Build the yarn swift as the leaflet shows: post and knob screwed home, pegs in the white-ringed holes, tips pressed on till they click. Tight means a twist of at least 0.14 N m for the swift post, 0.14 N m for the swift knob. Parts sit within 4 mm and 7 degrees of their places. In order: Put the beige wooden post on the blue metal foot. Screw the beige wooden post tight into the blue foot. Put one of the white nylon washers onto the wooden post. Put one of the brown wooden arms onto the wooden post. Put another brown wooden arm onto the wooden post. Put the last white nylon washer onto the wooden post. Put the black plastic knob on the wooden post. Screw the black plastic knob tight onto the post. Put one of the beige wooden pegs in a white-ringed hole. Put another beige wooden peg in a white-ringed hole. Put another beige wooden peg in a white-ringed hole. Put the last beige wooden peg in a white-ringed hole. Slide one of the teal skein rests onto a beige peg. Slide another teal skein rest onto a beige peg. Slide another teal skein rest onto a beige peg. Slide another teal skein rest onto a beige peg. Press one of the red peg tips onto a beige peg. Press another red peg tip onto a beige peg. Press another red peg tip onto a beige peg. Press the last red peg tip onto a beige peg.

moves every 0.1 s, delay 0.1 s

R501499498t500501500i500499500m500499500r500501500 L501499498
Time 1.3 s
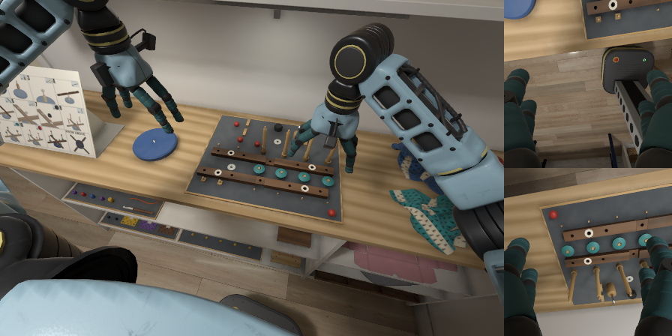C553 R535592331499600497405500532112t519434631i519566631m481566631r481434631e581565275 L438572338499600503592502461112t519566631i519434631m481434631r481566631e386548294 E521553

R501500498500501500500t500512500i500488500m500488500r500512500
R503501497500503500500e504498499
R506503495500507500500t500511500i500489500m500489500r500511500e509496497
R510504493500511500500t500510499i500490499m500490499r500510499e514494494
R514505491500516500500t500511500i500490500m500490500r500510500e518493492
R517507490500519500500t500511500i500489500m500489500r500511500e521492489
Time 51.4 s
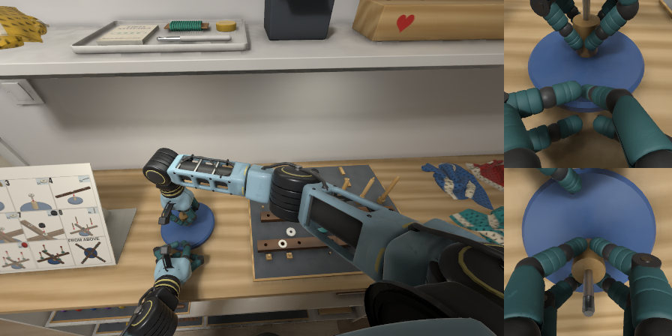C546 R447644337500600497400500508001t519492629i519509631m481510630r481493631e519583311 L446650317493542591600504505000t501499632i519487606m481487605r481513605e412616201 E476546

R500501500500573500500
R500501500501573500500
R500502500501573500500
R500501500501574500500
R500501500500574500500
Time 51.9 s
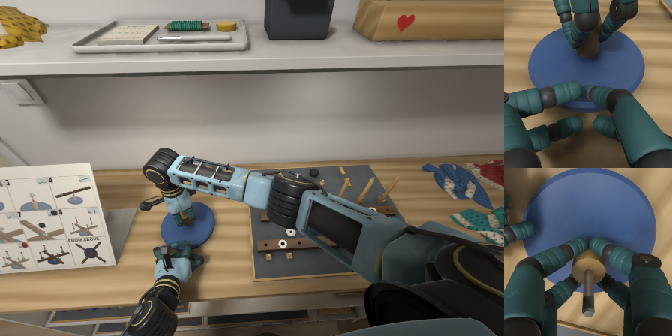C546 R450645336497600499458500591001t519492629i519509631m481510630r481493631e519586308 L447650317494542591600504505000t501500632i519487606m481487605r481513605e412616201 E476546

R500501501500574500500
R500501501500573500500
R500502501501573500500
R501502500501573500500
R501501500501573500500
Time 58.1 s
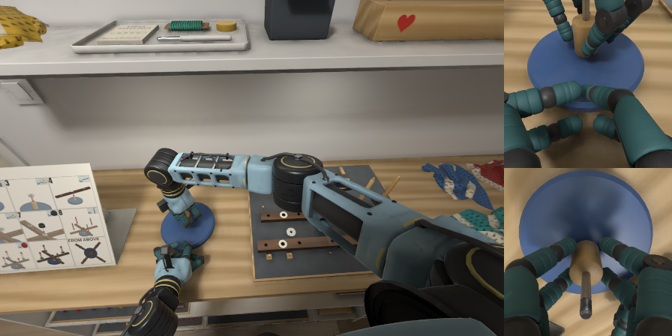C546 R450646330503600502577499436020t518482631i519518631m481518631r481482631e523579313 L449651315492542591600504507000t501499632i519487606m481487605r481513605e417617199 E476546

Rt500505500i500495500m500494500r500501500 Lt497500499
Rt500505500i500495500m500494500
Rt500506500i500495500m500499499
R501501500t500506499i500495500r500500499 Lt498501499
Rt500507499i500495500m500500499
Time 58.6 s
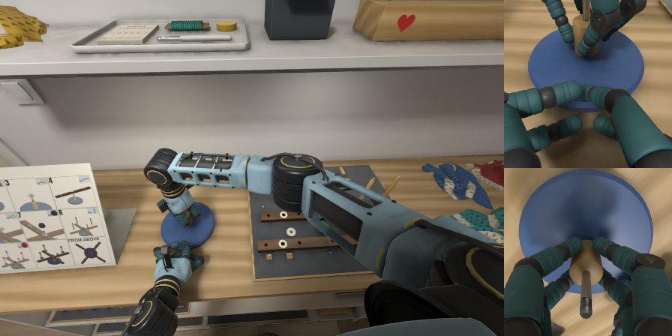C546 R447645332503600502576499435009t518487632i519512631m481513632r481484632e520578313 L447649316494542591600504505000t501499632i519487606m481487605r481513605e412616200 E476546

Rt500507499i500495500
R500502499t500503498i500496498m500495498r500505498
Rt500507496i500490495m500488495r500512496
Rt500511494i500483491m500481492r500519493
Rt500512494i500482490m500480491r500520492
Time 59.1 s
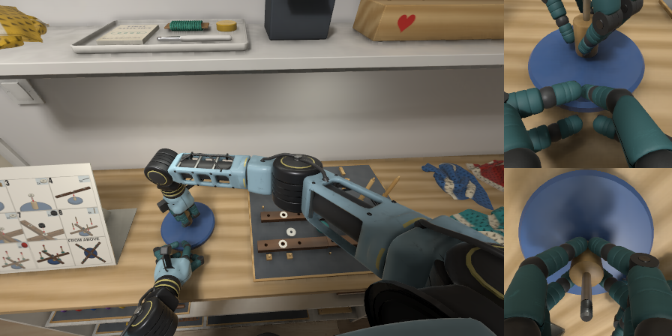C546 R450646330503600502577499436000t519492631i519508631m481513631r481484631e523579313 L449651315492542591600504507000t501500632i519487606m481487605r481513605e416617199 E476546

hold
Ri500484491
hold
R501501500
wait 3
Lt497500499
hold
R500502500
hold
R500501500
R500501500500502500500
R500501500500519500500 Lt497501499
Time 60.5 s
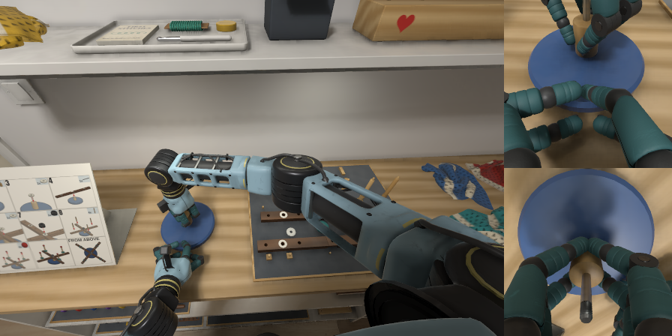C546 R450645335503600502577499436000t520494630i519506630m481511630r481487630e523577318 L450649320492542590600504507000t501499632i519487606m481487605r481513605e418615203 E476546

R501501500500540500500
R501501500500558500500
R501501500500568500500
R501502500500572500500
R501501500500573500500
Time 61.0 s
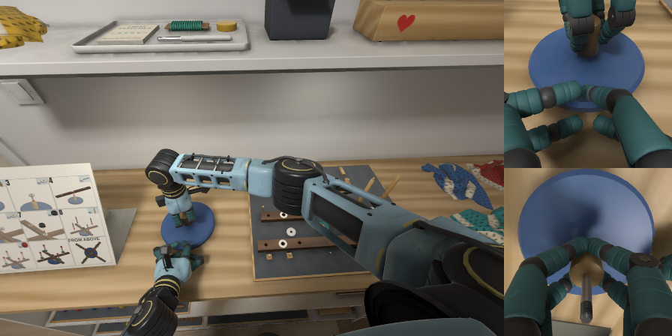C546 R446645333503600500527499404000t520494630i519506630m481511630r481487630e521579313 L447650317493542591600504505000t501500632i519487606m481487605r481513605e412616201 E476546

R501501501500573499500
R501501501500573499500
R501502501500573499500
R502502501500574500500
R502501501500574500500
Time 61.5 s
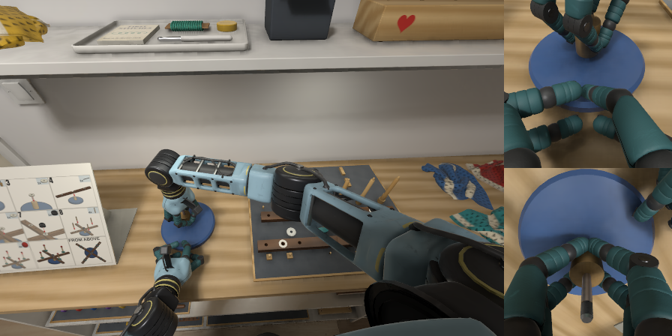C546 R445645335502600497437499422000t520494630i519506630m481511630r481487630e521583311 L447650317494542591600504505000t501500632i519487606m481487605r481513605e412616201 E476546

R502501501500574500500
R502501501500573500500
R503502501500573500500 Lt497500498
R503502501500574500500
R502502500500574500500 Lt497499498
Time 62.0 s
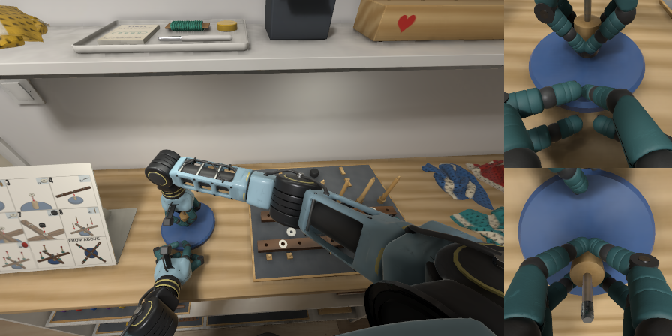C546 R447645337499600497400498498000t520494630i519506630m481511631r481488630e521586309 L447650317494542591600504505000t501500632i519487606m481487605r481513605e412616201 E476546

R502501500499574500500
R502501500499574500500 Lt497498498
R503502500499573500500
R502502500500573500500 Lt497499499
R502502500500573500500
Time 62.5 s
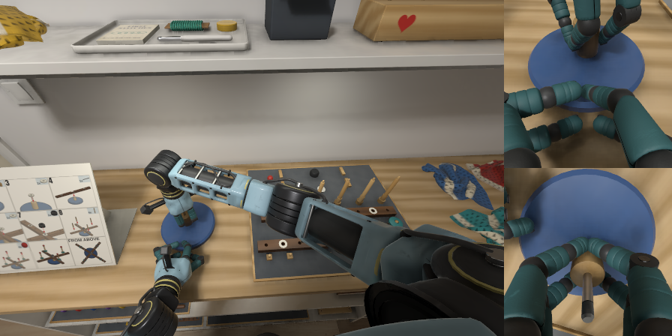C546 R452647335496600499440499580000t520495630i519506630m481511631r481488630e522591306 L450651315492542591600504506000t501500632i519487606m481487605r481513605e417617199 E476546

R502501499500574500500
R502501499500574500500
R502502499500574500500
R501502499500573500500
R501502499500573500500
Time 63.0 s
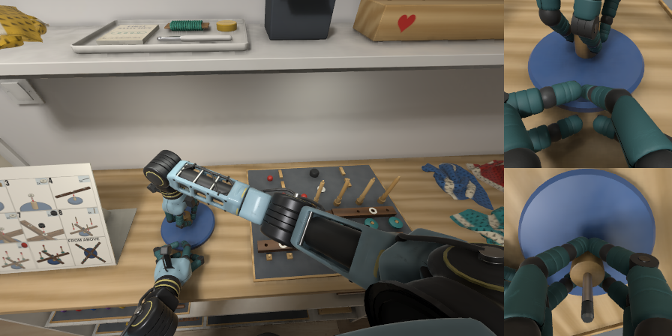C546 R453647333497600503541499591000t520494630i519506630m481511630r481488630e520594302 L449651315492542591600504506000t501499632i519487606m481487605r481513605e417617198 E476546

R501501499500573500500
R501501499500571500500
R501501499500554500500
R500501499500533500500
hold
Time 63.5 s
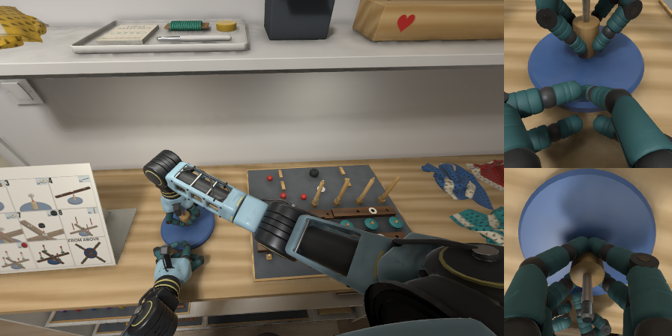C546 R449646332500600504597499526000t520494630i519506630m481511630r481488630e514595298 L447650316494542591600504505000t501499632i519487606m481487605r481513605e412616200 E476546

Lt498501499
hold
R500501499500501500500
hold
R500500500
Rt499505497i500490494m500488494r500511495
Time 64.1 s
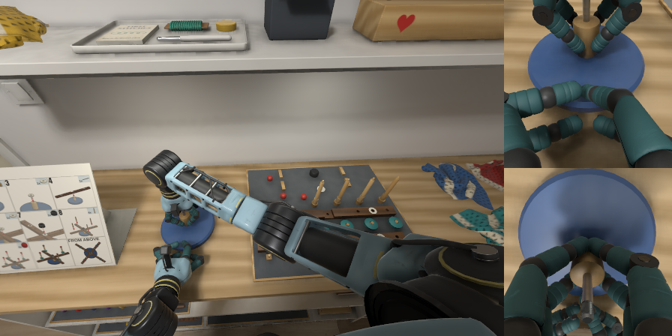C546 R449646332500600504598499518000t520494630i519506630m481511630r481488630e513596297 L447650317493542591600504505000t501500632i519487606m481487605r481513605e412616200 E476546

Rt499494500i500503499m500499498r500501499
Rt499486501i500513501m500509500r500492501
Rt499484502i500515502m500510501r500491501 Lt497500499
Rt499486502i500516502m500510501r500490501
Rt500495501i500509501m500506501r500495501
Ri500503500m500502500r500498500 Lt497500499
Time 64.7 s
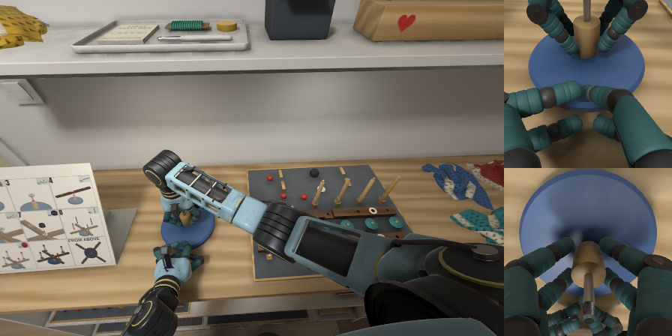C546 R449646332500600504598499518027t519478631i519521631m481521631r481479631e514596297 L447650317494542591600504505000t501500632i519487606m481487605r481513605e412616200 E476546

R501499499i500499500
R500498498t500501500m500499500r500501500
R499497497500498500500
R499497497499481500500
R500497498499460500500
R501498499500442500500
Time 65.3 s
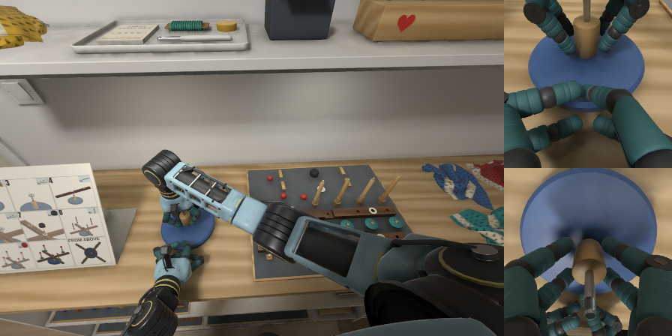C546 R449645332500600504598499519026t519479631i519521631m481521631r481479631e514596297 L447650317494542591600504505000t501500632i519487606m481487605r481513605e412616200 E476546

R501499500500433500500
R501500500500429501500
R500500500499428500500
R500500500499428500500
R500500500499428500500e506490513
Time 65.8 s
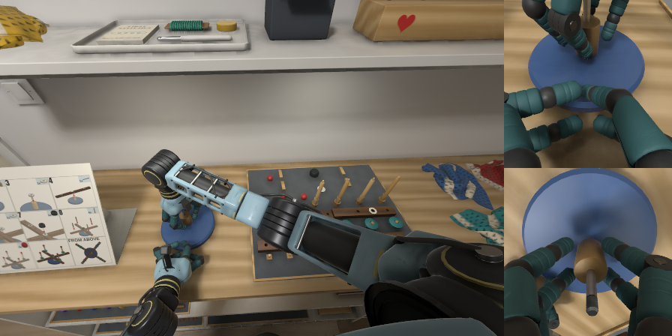C546 R450645333498600503549499587026t519479631i519521631m481521631r481479631e516594300 L447650317494542591600504505000t501500632i519487606m481487605r481513605e412616200 E476546

R501499500500428500500
R501500500500428500500
R501499500499428500500
R501500500499428500500
R501500500499427500500
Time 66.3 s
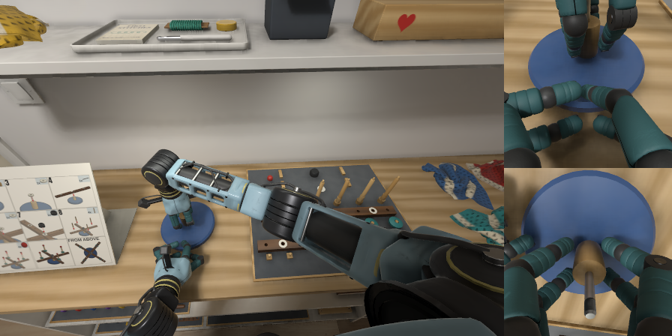C546 R449645336497600500457499590026t519479631i519521631m481521631r481479631e518591304 L447649316494542591600504505000t501499632i519487606m481487605r481513605e412616200 E476546

R500500499499427500500
R500500500500427500500
R501500500500428500500
R501499500500428500500
R501499499500428500500
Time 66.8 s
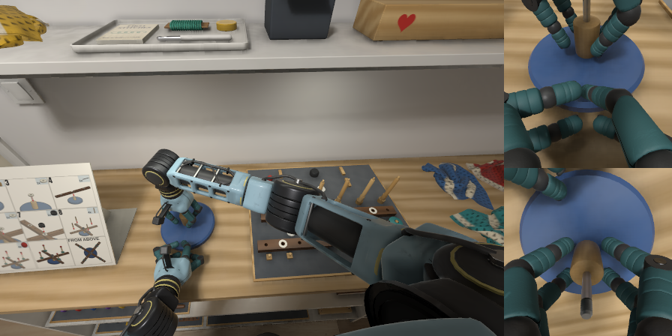C546 R447645337499600497401499516026t519479631i519521631m481521631r481479631e519588307 L447649317494542591600504505000t501499632i519487606m481487605r481513605e412616200 E476546

R501500499500427500500
R500500500500427500500e501489507
R500500500500427500500 Lt498501499
R501499500500428499500
R501499500500428500500
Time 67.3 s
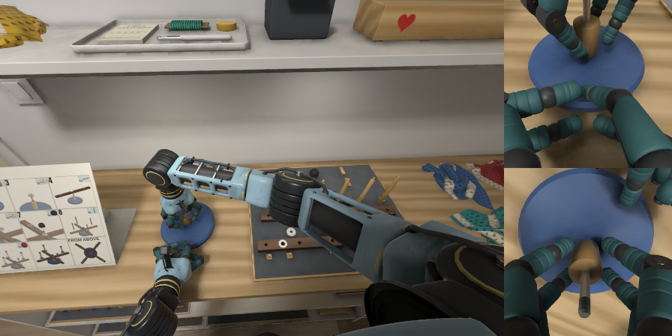C546 R445645335502600498431499428026t519479631i519521631m481521631r481479631e520585310 L447649316493542591600504505000t501500632i519487606m481487605r481513605e412616200 E476546

R501499500500428500500
R500500499500428500500
R501500499500427500500 Lt497500499
R500500500500427500500
R501499500500430500500
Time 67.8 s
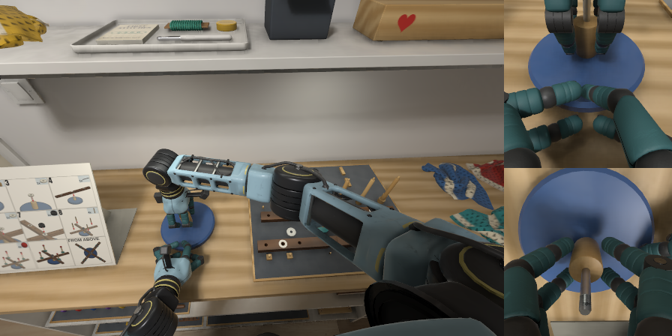C546 R447646331503600500521499402026t519479631i519521631m481521631r481479631e523583311 L449651315492542590600504507000t501500632i519487606m481487605r481513605e416617199 E476546

R501500500500447500500
R501500499500468500500
hold
hold
R500499500
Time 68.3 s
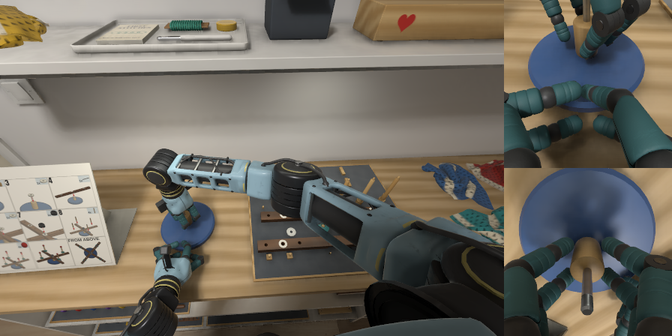C546 R449646330503600502576499435026t519479631i519521631m481521631r481479631e523582312 L449651315492542591600504507000t501500632i519487606m481487605r481513605e416617199 E476546

hold
hold
Rt500506500i500495500m500495500r500505500 Lt497500500
Lt497500500
Rt500506500i500494500m500495500r500505500 Lt497501499
Rt500506500i500494500m500495500r500505500
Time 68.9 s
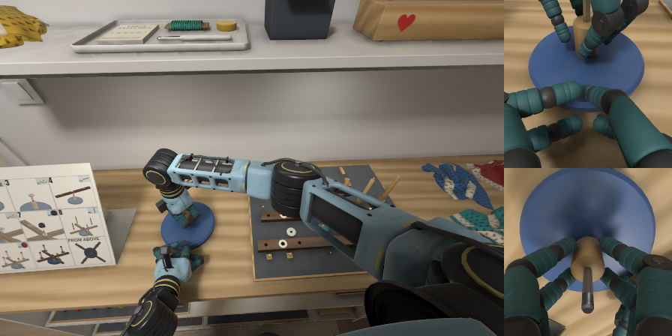C546 R446645331503600502576499435019t519483631i519518631m481518631r481482631e520580312 L447649316493542591600504505000t500499633i519487606m481487605r481513605e412616200 E476546

Rt500501500i500495500m500495500r500505500 Lt498502498
Ri500499500m500495500r500505500 Lt498502499
R500501499t500499499m500495500r500505500 L500503500
Rm500495500r500505500 Lt498501499
R500502499m500495500r500506500
